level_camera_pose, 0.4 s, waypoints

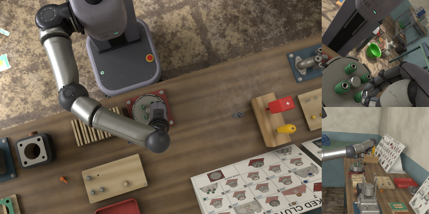R -18 1003 92, 0 100 0, 2 0 100, 7, tips 13 29 104, 20 49 105, 5 49 106, -8 34 53. Base. Camera 1122, 0 99 11, 100 0 0
R496751273500600500502500600007t500500500i500500500m500500500r500500500 B500500500

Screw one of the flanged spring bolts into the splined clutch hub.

R495751273500600500559500581000t501514495i499493497m499490495r500500498
